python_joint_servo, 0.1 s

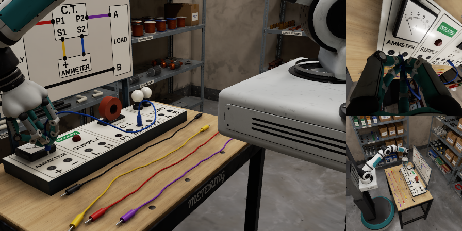R joints -32 62 63 -12 77 155, 597 273 910, -19 -36 -91, -43 -81 41, 7, tips 0 -23 143, 11 -4 146, 4 3 143, -5 3 144, -9 -5 146. Torso joints 739. Base. Camera -137 677 1267, 61 -71 -36, -76 -65 -1
arm.servo_j([-0.554, 1.078, 1.094, -0.210, 1.338, 2.703])
arm.gripper.move(0.007)
arm.move_thumb(0.000, -0.023, 0.143)
arm.move_index(0.011, -0.004, 0.146)
arm.move_middle(0.004, 0.003, 0.143)
arm.move_ring(-0.005, 0.003, 0.144)
arm.move_little(-0.009, -0.005, 0.146)
torso.move(0.739)
base.move(0.000, 0.000, 0.000)

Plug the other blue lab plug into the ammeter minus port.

arm.servo_j([-0.537, 1.082, 1.113, -0.214, 1.350, 2.684])
arm.gripper.move(0.018)
arm.move_thumb(0.000, -0.010, 0.136)
arm.move_index(-0.017, 0.005, 0.123)
arm.move_middle(-0.012, -0.016, 0.123)
arm.move_ring(0.013, -0.017, 0.122)
arm.move_little(0.019, 0.007, 0.122)
